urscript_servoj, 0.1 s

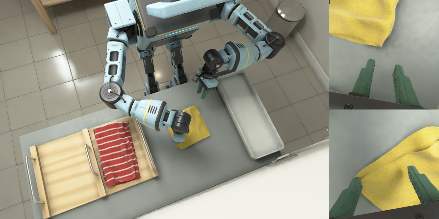R joints 112 29 -82 81 -93 96 -18, 577 -163 52, -3 1 -100, -94 35 3, 73. L joints 114 27 -82 122 73 -85 8, 436 20 89, 31 -23 -92, -95 -7 -30, 30. Torso joints 410. Base. Camera 827 -370 1205, -32 16 -94, 35 93 4
servoj([1.9512, 0.5024, -1.4239, 1.4084, -1.6274, 1.6722, -0.3122]) # right
rq_move(87) # right
servoj([1.9897, 0.4632, -1.4358, 2.1380, 1.2660, -1.4836, 0.1329]) # left
rq_move(186) # left
set_torso([0.410])
set_base([0.000, 0.000, 0.0000])

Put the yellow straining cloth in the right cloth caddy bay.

servoj([1.9561, 0.5025, -1.4210, 1.4061, -1.6226, 1.6794, -0.3138]) # right
rq_move(75) # right
servoj([1.9893, 0.4630, -1.4355, 2.1365, 1.2680, -1.4837, 0.1319]) # left
